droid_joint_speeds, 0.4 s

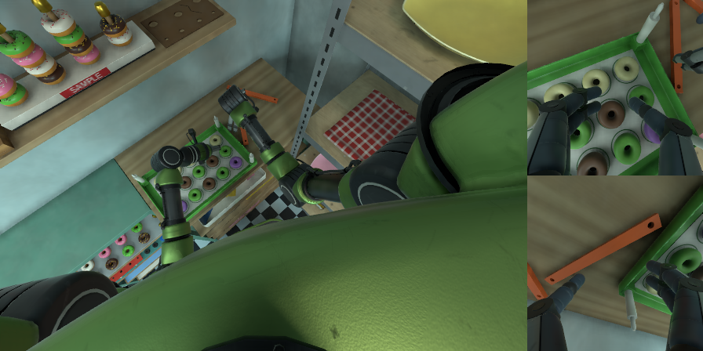R joints -15 14 89 -26 -69 -125, 618 -108 76, 11 13 -98, -82 57 -2, 86, tips 0 -52 146, 12 51 146, -12 51 147. L joints -10 -5 106 47 -76 79, 519 51 80, 47 -17 -86, -18 -98 9, 37, tips 0 28 145, 12 -27 147, -12 -27 146. Torso joints 690. Base. Camera 83 -19 848, 31 -12 -94, -37 -93 0

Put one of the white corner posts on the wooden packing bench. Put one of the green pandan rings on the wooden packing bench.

[-0.44, -0.11, 0.16, -0.19, -0.28, 0.20, 0.32, 0.000, 0.000, 0.000, 0.000, 0.000, 0.000, 0.000, 0.000, 0.000, 0.78, -0.43, 0.19, 0.46, -0.11, -1.00, 0.70, 0.000, 0.000, 0.000, 0.000, 0.000, 0.000, 0.000, 0.000, 0.000, 0.000, 0.000, 0.000, 0.000]
